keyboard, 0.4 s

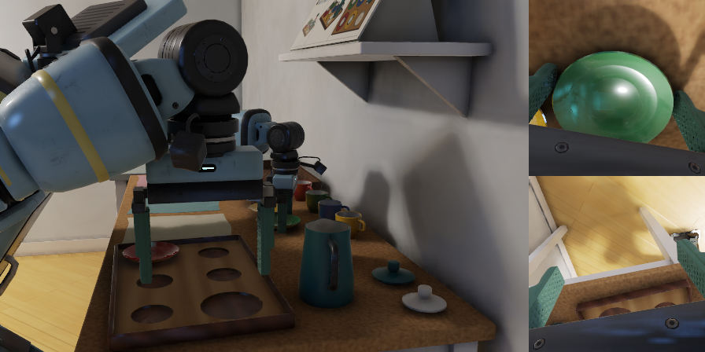R -60 196 505, 0 100 0, -98 0 -19, 110. L 51 360 1220, 0 100 0, -16 0 -99, 110. Base. Camera 378, 0 20 98, 100 0 0

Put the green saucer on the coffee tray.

L> x10
